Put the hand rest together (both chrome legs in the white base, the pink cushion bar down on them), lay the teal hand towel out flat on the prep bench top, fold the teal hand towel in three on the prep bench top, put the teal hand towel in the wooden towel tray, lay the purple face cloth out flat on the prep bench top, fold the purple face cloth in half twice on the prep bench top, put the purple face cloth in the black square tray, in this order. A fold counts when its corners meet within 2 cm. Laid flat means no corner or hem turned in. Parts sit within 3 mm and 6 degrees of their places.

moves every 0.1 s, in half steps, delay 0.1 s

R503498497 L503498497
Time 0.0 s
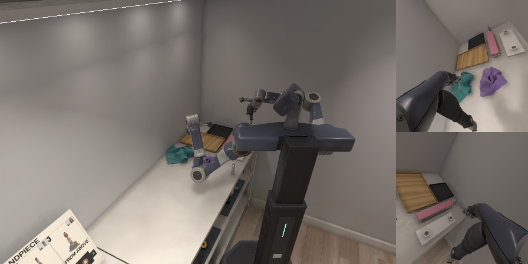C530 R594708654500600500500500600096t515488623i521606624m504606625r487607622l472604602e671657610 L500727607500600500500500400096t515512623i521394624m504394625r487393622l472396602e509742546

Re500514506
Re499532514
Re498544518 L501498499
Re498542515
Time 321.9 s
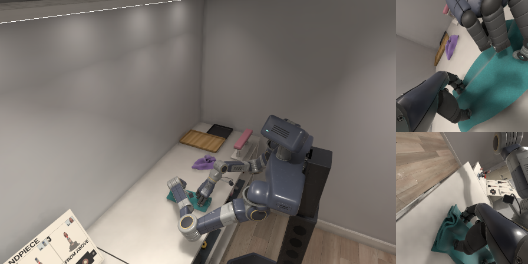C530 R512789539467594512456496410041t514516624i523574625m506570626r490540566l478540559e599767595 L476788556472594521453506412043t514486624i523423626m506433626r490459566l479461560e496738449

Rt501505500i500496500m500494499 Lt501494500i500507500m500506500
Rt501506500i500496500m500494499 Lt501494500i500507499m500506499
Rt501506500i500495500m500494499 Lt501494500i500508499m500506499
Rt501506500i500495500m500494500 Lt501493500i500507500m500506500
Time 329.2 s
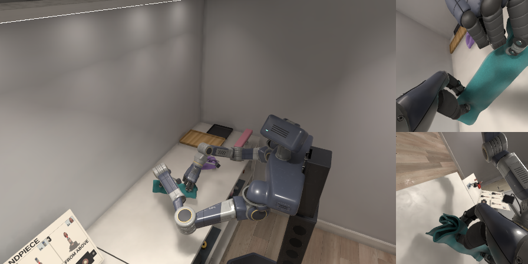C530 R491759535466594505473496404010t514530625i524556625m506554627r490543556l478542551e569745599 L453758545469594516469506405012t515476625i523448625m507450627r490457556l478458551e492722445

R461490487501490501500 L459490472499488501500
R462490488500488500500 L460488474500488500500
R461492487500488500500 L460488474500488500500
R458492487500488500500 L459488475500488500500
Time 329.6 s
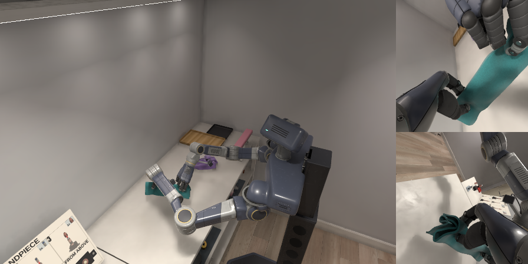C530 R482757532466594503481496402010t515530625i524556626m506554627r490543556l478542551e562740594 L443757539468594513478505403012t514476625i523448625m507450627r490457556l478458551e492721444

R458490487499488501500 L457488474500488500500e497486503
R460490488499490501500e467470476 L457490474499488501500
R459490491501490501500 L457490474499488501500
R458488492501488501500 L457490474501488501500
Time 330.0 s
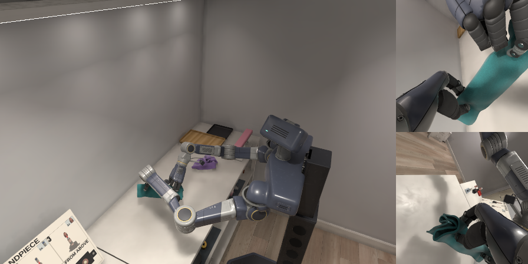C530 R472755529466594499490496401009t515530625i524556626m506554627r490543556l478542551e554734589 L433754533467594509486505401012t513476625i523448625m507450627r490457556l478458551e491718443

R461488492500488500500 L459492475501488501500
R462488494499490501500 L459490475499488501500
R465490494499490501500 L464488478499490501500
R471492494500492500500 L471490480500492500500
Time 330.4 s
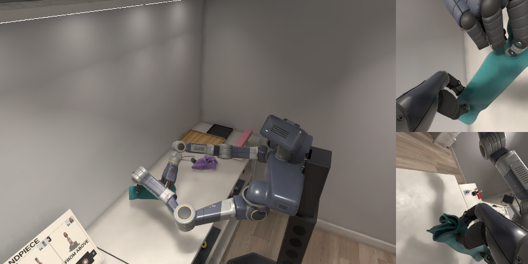C530 R462753527466594496499495400009t515531625i524556626m506554627r490543556l478542551e547727580 L423753527466594506495505400012t513476625i523448625m507450627r490457556l478458551e491717445

R481494493501494501500 L479494486500494500500
R492496494 L488496492499496501500
L497496497
R503498503500500500500
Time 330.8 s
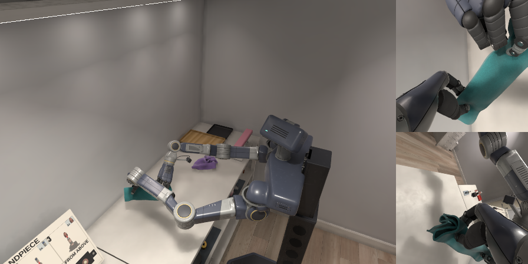C530 R458752525466594495503496400009t515531625i524556626m506554627r490543556l478542551e543722574 L418752524466594505499505400012t513476625i523448625m507450627r490457556l478458551e491716446

hold
hold
hold
hold
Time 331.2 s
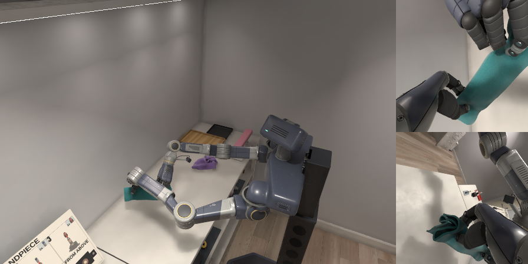C530 R458752525466594495503496400009t515531625i524557626m506554627r490543556l478542551e543722573 L418752524466594505499505400012t513476625i523448625m507450627r490457556l478458551e491715446

B500499499
B501492496
B502480489
B503467482
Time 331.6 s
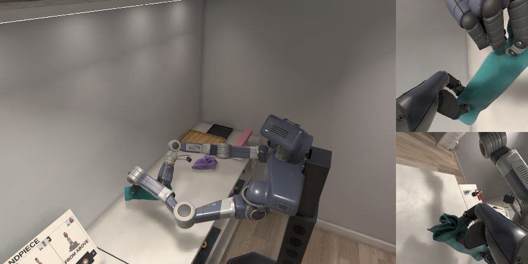C530 R458752528466594496502497400009t515531625i524556626m506554627r490543556l478542551e544722575 L419752527466594506498505400012t513476625i523448625m507450627r490457556l478458550e491715448

B504456475
B505447470
B505442468
B504440467
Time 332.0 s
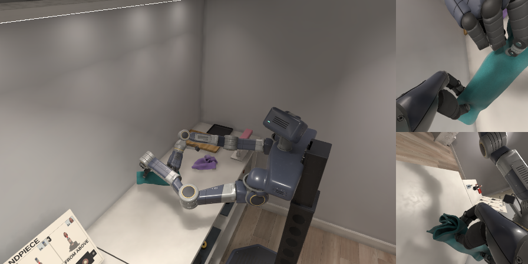C530 R470752561466594498494496400009t515531625i524556626m506554627r490543556l478542551e557722597 L431752563466594508490505401012t514476625i523448625m507450627r490457556l478458550e495715474

B504441467
B504444469
B504451472
B504461477
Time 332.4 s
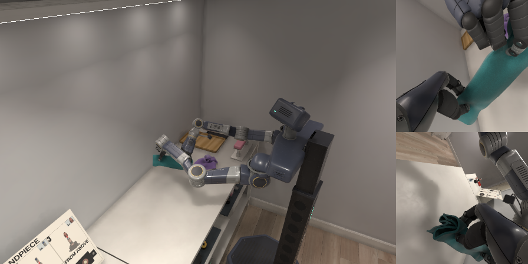C530 R488752597465594502484496401009t514530625i524556626m506554627r490543556l478542551e578722625 L449752603467594511480505402012t514476625i523448625m507450627r490457556l478458550e504715509

L499500496501500499500 B503473484
L498500491 B501485492
B501493496
B505489493
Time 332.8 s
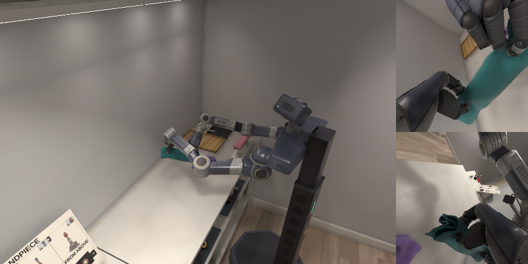C530 R497752612465594503480495402009t514530625i524556626m506554627r490543556l478542551e590722638 L458752620468594512476505403012t514476625i523448625m507450627r490457556l478458550e510716527

B510478486
Lm498509495 B515465478
B519455472
B521447468
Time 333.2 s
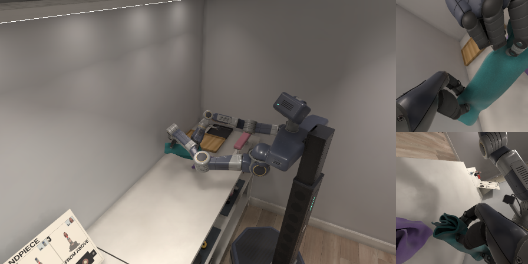C530 R503752630466594505475496403009t514530625i524556626m506554627r490543556l478542551e596722650 L465752640469594515471506404011t515476625i523448625m506450627r490457556l478458550e512716542

B522444465
B523444465
R503496492 B522446466
B520451469
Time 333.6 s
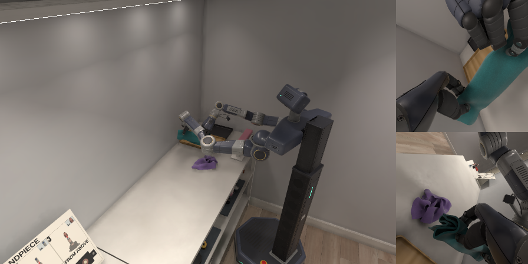C530 R522752669466594508465496407009t514530625i524556625m506554627r490543556l478542551e616722678 L485752683470594518461505408011t515476625i523448625m506450627r490457556l478458550e521716579

B517459474
B513469480
B508480487
B503492495
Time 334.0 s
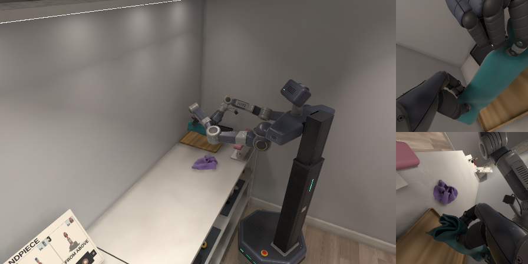C530 R538752695467594511458495409009t513530624i524556625m506554627r490543556l478542551e634722698 L502752711472594519454505411011t516475625i523448625m506450627r490457556l478458550e531716607

hold
hold
hold
hold
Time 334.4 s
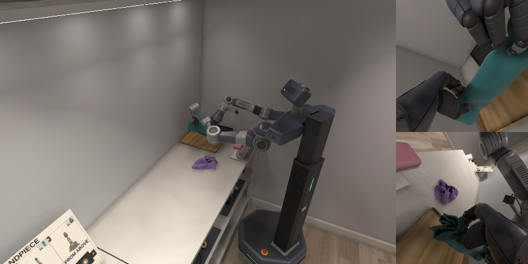C530 R538752694467594511458496409009t513530624i524556625m506554627r490543556l478542551e636722700 L502752711472594520454505411011t516475625i523448625m506450627r490457556l478458550e532716609

hold
hold
hold
hold
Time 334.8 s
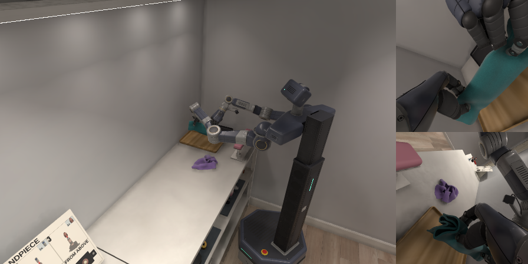C530 R538752695467594511458496410009t513530624i524556625m506554627r490543556l478542551e636722700 L502752712472594520454505411011t516475625i523448625m506450627r490457556l478458550e532716610

L504498499
hold
hold
hold
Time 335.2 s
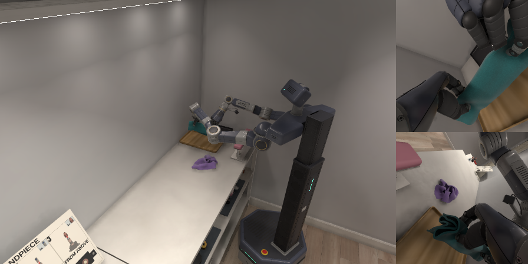C530 R538752695467594511458496410009t513530624i524556625m506554627r490543556l478542551e635722700 L502752712472594520454505411011t516475625i523448625m506450627r490457556l478458550e532716610

hold
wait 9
R504502502 L503500500
R504504502 L503506503
R504510504 L503512506
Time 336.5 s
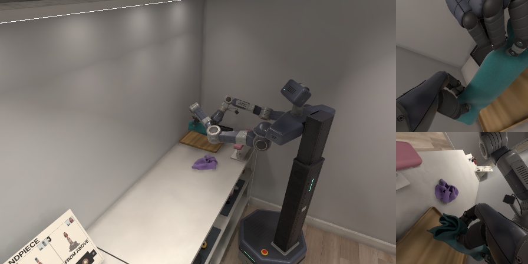C530 R538753695467594511458496409009t513530624i524556625m506554627r490543556l478542551e635722700 L502752712472594520454505411011t516475625i523448625m506450627r490457556l478458550e532716610

R504514507 L502516509
R504520510 L504518510
R504522510 L505520509
R504524507 L502522509
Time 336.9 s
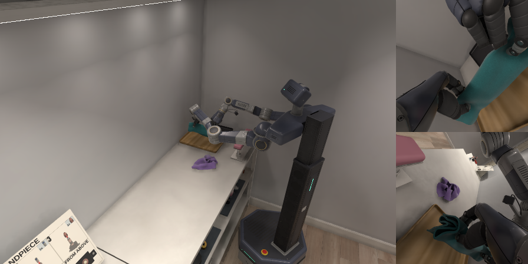C530 R538757697467594511458496410009t513530624i524556625m506554627r490543556l478542551e636724700 L502757714472594520454505411011t516475625i523448625m506450627r490457556l478458550e533717612

R504524507 L501524510
R501524510 L501522513
R502526511 L504522513
R502526511 L504524510
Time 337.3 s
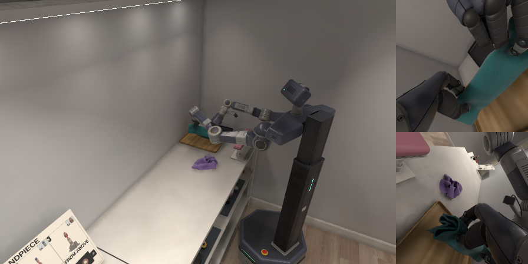C530 R538762700467594511458496410009t513530624i524556625m506554627r490543556l478542551e635726699 L502762717472594520454505411011t516475625i523448625m506450627r490457556l478458550e535720615

R502524511 L505524509
R502524511 L504522507
R504524510 L504522507
R503526506 L504526504
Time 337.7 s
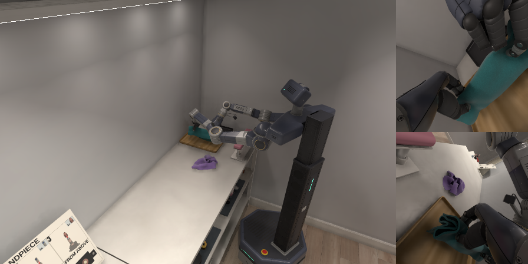C530 R537769703467594511458496410009t513530624i524556625m506554627r490543556l478542551e634727697 L502768719472594520454505411011t516475625i523448625m506450627r490457556l478458550e537722618

R501528501 L504528502
R502526496 L500526494
R502522490 L499522487
R499518484 L495520480
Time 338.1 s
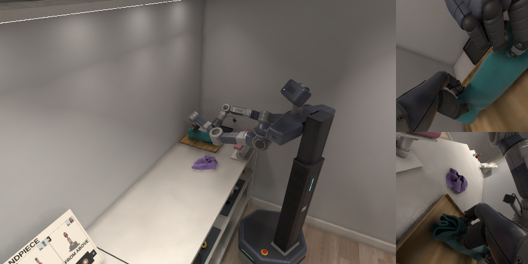C530 R537775703467594511458496410009t513530624i524556625m506554627r490543556l478542551e633728696 L501774719472594520454505411011t516475625i523448625m506450627r490457556l478458550e538725620

R495516480 L493516480
R493514477 L493514477e495504488
R493514477 L494514476
R494512481 L495512480
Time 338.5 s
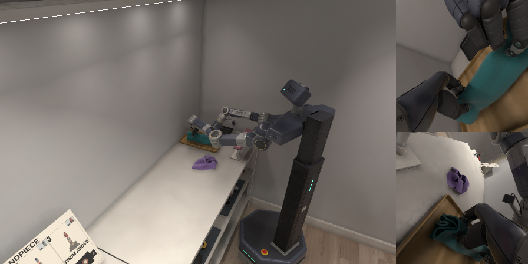C530 R535779698467594511458496409009t513530624i524556625m506554627r490543556l478542551e632730694 L499778715472594520454505411011t516475625i523448625m506450627r490457556l478458550e537728616

R497512484 L498510486
R499508487 L499506490
R502504490 L502502493
L503500497
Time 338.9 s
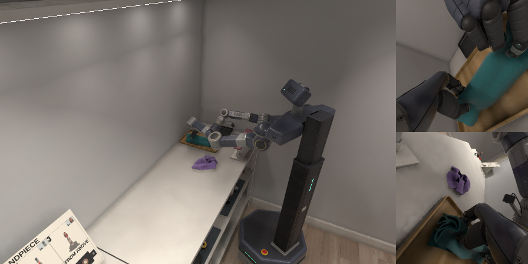C530 R533781696467594511458496410009t513530624i524556625m506554627r490543556l478542551e631731692 L498781712472594520454505411011t516475625i523448625m506450627r490457556l478458550e536729613

R503498497
hold
hold
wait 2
R507498499
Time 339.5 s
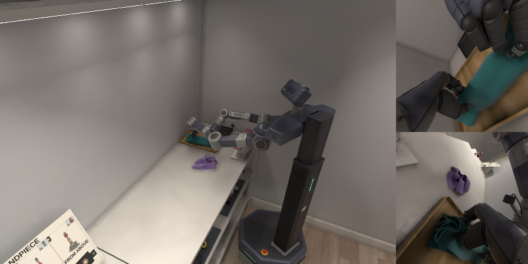C530 R533781695467594511458496410009t513530624i524556625m506554627r490543556l478542551e631732691 L498781712472594520454505411011t516475625i523448625m506450627r490457556l478458550e536729613

L506496497
R506498500
L504498499
hold
hold
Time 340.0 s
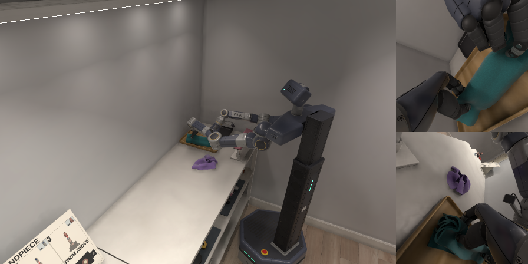C530 R533781695467594511458496409009t513530624i524556625m506554627r490543556l478542551e631732692 L498781712472594520454505411011t516475625i523448625m506450627r490457556l478458550e536729613

R506498500 L504498499
R507498502 L506500500
R508502503 L507502505
R508504506 L507502507
R509506510 L507504507
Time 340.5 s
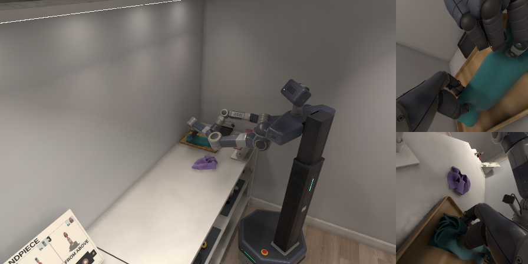C530 R534782696467594511458496409009t513530624i524556625m506554627r490543556l478542551e631732692 L499781713472594520454505411011t516475625i523448625m506450627r490457556l478458550e536730614

R509506510 L507506507
R510508508 L510508508
R508508506 L508510506
R508512506 L505510506
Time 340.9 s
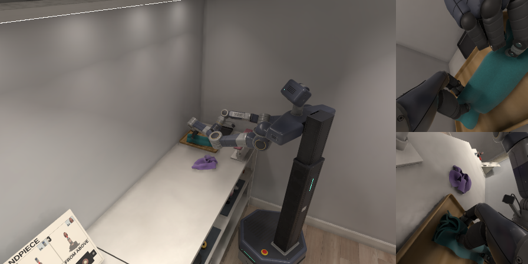C530 R535783698467594511458496409009t513530624i524556625m506553627r490543556l478542551e632732692 L500783715472594520454505411011t516475625i523448625m506450627r490457556l478458550e538730616

R508516503 L505512506
R508516503 L507512505
R507518505 L506512503
R507518505
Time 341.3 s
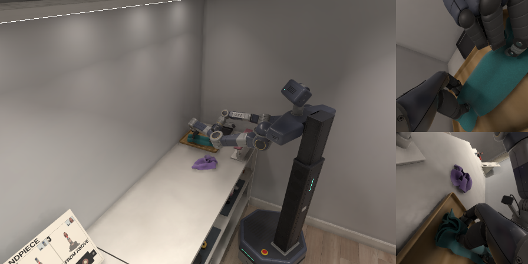C530 R535784699467594511458496410009t513530624i524556625m506553627r490543556l478542551e632733692 L500785716472594520454505411011t515475625i523448625m506450627r490457556l478458550e539730618

R507514502
hold
L501504499
hold
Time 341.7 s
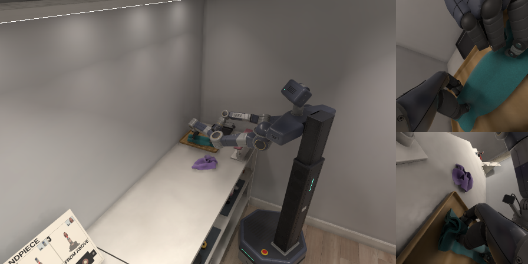C530 R536786700467594511458496410009t513530625i524556625m506553626r490543556l478542551e632733692 L501786716472594520454505411011t516475625i523448625m506450627r490457556l478458550e539731619

hold
R503506497 L500504497501500499500m500508495
R503506494t502508498i499500499m500499498r499499502l500499501 L500506497503502497500t500489498i500498500m500500498r500501502l500501501
R502506490501502499500t502497499i500511500m500512499r499499504l500499503 L499506493506502497500t500498499i501487501m500486499r500502507l501501503
R499506487503502497500t502490500i500517500m500520499r500497507l501498507 L499506490509504498500t499505499i500480500m499480499r500502506l501502507
